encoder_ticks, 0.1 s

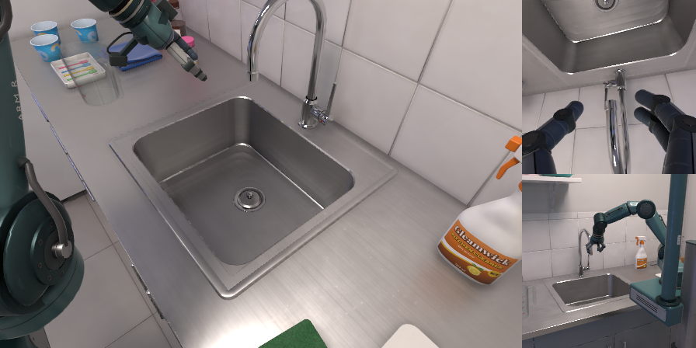R joints 26 -79 22 92 -40 56 -5, 523 183 1171, 57 -12 -81, 21 98 0, 49, tips 0 -32 122, 10 31 123, -10 31 123. Torso joints 795. Camera 272 -313 1460, 44 53 -72, 78 -63 1
2346,1150,2299,3099,1593,2682,1996,49,0,-32,122,10,31,123,-10,31,123,795

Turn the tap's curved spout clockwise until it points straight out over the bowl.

done
